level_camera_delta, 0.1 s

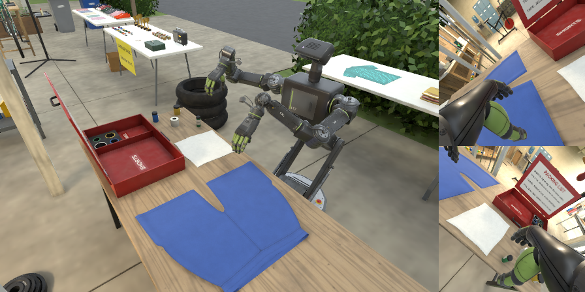R -11 641 1446, 0 100 0, -72 0 -69, 82, tips 15 -2 124, 21 94 126, 4 96 125, -12 96 122, -28 97 106. L 106 708 1003, 0 100 0, 72 0 70, 82, tips 15 2 124, 21 -94 126, 4 -96 125, -12 -96 122, -28 -97 106. Base. Camera 890, 0 58 81, 100 0 0

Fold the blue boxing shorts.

R487506478500502500480t500512500i500489500m500488500r500488500l501490503 L503502489500502500480t500488500i500511500m500512500r500512500l501510503 B500500500
